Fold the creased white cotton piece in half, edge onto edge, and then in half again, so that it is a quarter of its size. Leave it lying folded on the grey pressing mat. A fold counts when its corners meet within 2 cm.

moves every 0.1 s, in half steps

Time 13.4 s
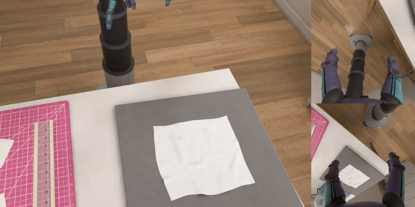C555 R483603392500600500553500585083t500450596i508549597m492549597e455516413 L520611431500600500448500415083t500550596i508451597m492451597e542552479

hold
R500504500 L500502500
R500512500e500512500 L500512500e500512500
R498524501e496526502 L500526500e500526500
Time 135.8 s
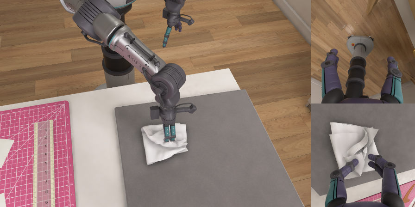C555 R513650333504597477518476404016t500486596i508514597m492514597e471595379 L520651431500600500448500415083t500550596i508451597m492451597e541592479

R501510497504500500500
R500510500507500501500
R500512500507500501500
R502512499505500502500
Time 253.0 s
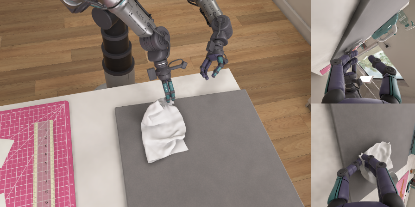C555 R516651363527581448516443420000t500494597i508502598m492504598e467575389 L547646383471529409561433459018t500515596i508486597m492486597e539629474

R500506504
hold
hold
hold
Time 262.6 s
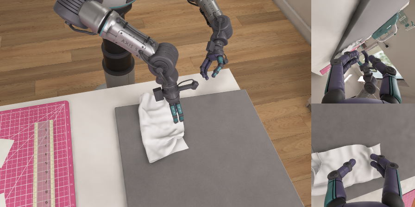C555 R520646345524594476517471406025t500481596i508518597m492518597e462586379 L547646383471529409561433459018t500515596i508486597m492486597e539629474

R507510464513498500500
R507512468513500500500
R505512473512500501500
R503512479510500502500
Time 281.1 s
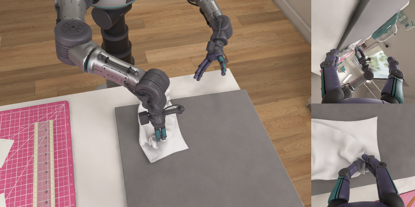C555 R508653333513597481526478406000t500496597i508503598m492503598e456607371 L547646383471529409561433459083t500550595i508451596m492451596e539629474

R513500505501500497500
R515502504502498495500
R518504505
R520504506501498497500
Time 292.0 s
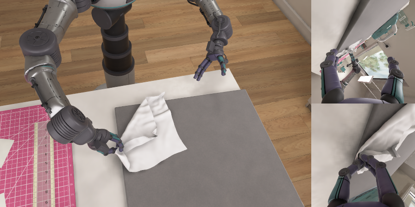C555 R482654325552585510567452557000t500497597i508502598m492503598e435614370 L547646383471529409561433459083t500550595i508451596m492451596e539629474

R498510501
R498510501
R497508499
hold
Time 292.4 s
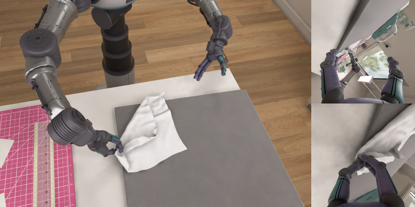C555 R481656324552585510567452557000t500497597i508502598m492503598e435614370 L547646383471529409561433459083t500550595i508451596m492451596e539629474

hold
R500500500
hold
hold
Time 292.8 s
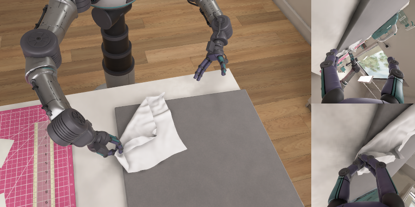C555 R481657324552585510567452557000t500497597i508502598m492503598e435614370 L547646383471529409561433459083t500550595i508451596m492451596e539629474

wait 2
Rt500512493i500491495m500490495
Rt500501497i500501498m500500498
Rt500490499i500511499m500510499
Rt500487499i500513499m500512499
Rt500487500i500513500m500512500
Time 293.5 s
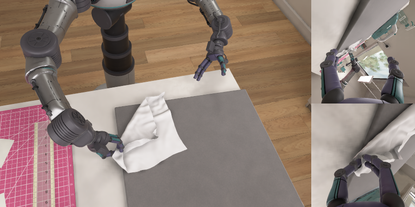C555 R481657324552585510567452557008t500490596i508509597m492509597e435614370 L547646383471529409561433459083t500550595i508451596m492451596e539629474

Rt500493500i500507500m500507500
Rt500498500m500503500
hold
hold
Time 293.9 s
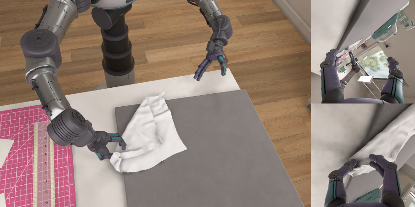C555 R481657324552585510567452557021t500483596i508516597m492516597e435614370 L547646383471529409561433459083t500550595i508451596m492451596e539629474

hold
R498496501501502502500
R498492501500508504500
R496486500500510504500
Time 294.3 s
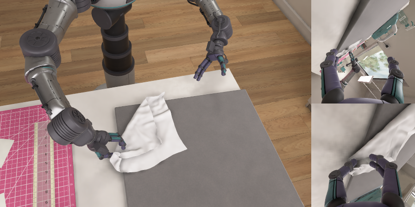C555 R481656324551586509569454555021t500483596i508516597m492516597e434614371 L547646383471529409561433459083t500550595i508451596m492451596e539629474

R494482501501512506500
R495480504500514509500
R498478505499516507500
R499476507499516507500
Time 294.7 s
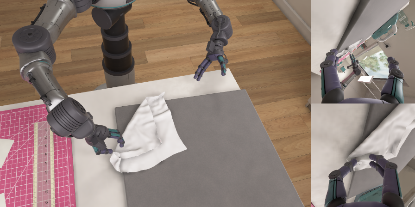C555 R480652325547588504577457548021t500483596i508516597m492516597e431612371 L547646383471529409561433459083t500550595i508451596m492451596e539629474

R498476510500516509500
R501476511500516509500
R503478512502516508500
R503480512501514506500
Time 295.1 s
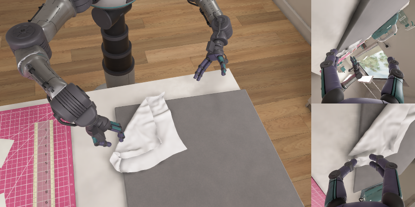C555 R480647327541591498585463538021t500483596i508516597m492516597e429611372 L547646383471529409561433459083t500550595i508451596m492451596e539629474

R502482510500510504500
R503488505499506503500
R502496504
hold
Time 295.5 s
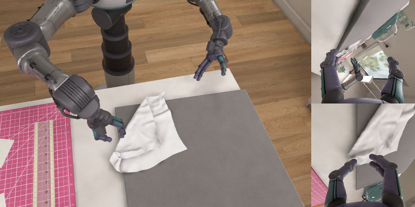C555 R480644328539592496588465533021t500483596i508516597m492516597e428610372 L547646383471529409561433459083t500550595i508451596m492451596e539629474

hold
R500498500501504502500t500499500
R501498497503514501500t500496500i500504500m500504500
R500498496504526503500t500492500i500508500m500508500
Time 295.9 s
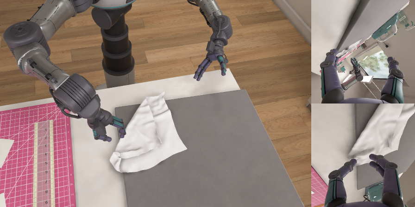C555 R480644328538592495589465528023t500482596i508517597m492517597e428610372 L547646383471529409561433459083t500550595i508451596m492451596e539629474

R501500497504532503500t500492500i500508500m500508500
R501500497505532502500i500506500m500506500
R501500497505532502500
R501500497505534502500
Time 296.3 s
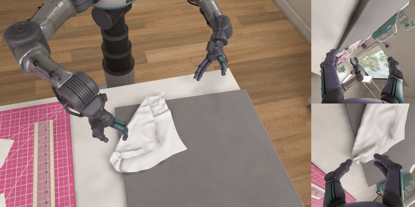C555 R481644327534593489594466504038t500475596i508524597m492524597e428610372 L547646383471529409561433459083t500550595i508451596m492451596e539629474

R500498496504534500500
R500498496504532500500
R503498496505532502500
R503500496504532500500
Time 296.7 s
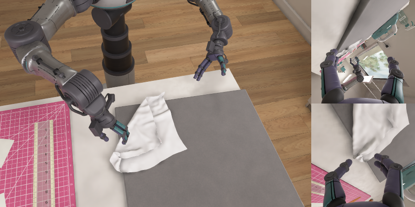C555 R481644326530594485592468479039t500474596i508525597m492525597e429609372 L547646383471529409561433459083t500550595i508451596m492451596e539629474

R500500496504534500500
R499500498504534500500
R501500497504532500500e505504497
R501498497505532497500
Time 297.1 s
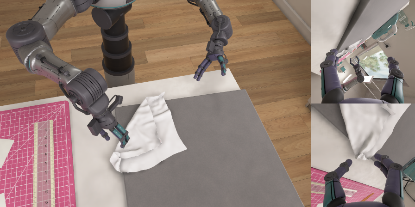C555 R481644325525595481584469455039t500474596i508525597m492525597e430609372 L547646383471529409561433459083t500550595i508451596m492451596e539629474

R501498497505532497500
R500498496504532498500
R500498496504534498500
R500498496505534497500
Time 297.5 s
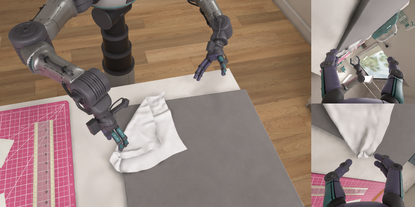C555 R481644324522595478569469434039t500474596i508525597m492525597e431609371 L547646383471529409561433459083t500550595i508451596m492451596e540629474

R500500496505532497500
R501500497503532496500
R501498497503532496500
R500498496505532496500
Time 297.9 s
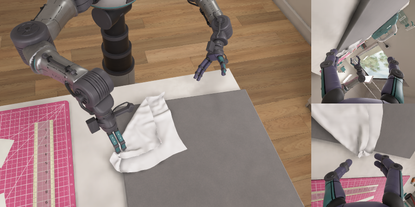C555 R481644324518595476549470418039t500474596i508525597m492525597e433609371 L547646383471529409561433459083t500550595i508451596m492451596e540629474

R501498497503534496500
R503498496503534496500
R503498496503532496500
R501500497503532496500
